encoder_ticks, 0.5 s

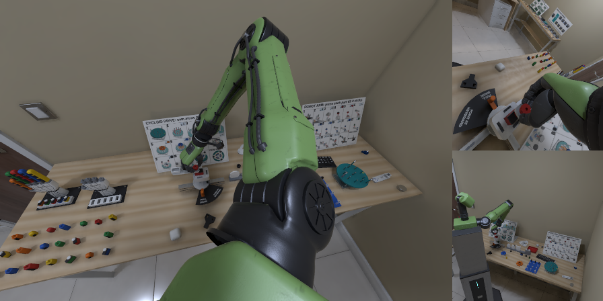R joints -52 123 112 11 64, 408 -309 194, 5 -12 -99, 40 91 -9, 19, tips 15 27 125, 24 61 126, 6 61 126, -10 40 66. Torso joints 805. Base. Head -58 50. Camera 91 -65 756, 34 -54 -77, -85 -53 0
1458,3451,3320,2176,2781,19,15,27,125,24,61,126,6,61,126,-10,40,66,805,0,0,2048,1389,2617

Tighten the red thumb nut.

1478,3385,3352,2088,2933,3,16,42,121,23,55,124,6,56,123,-10,40,61,806,0,0,2048,1389,2617
